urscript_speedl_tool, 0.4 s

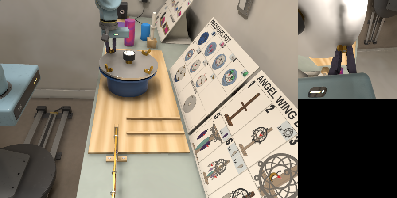R -126 411 856, 0 100 0, -97 0 -23, 14. Base. Camera 549, 5 60 79, 100 -8 0

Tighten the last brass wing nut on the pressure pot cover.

speedl(in_tool([-0.005, 0.003, 0.000, 0.01, 0.00, 0.71]), a=5)
rq_move(255)
set_base([0.000, 0.000, 0.000])
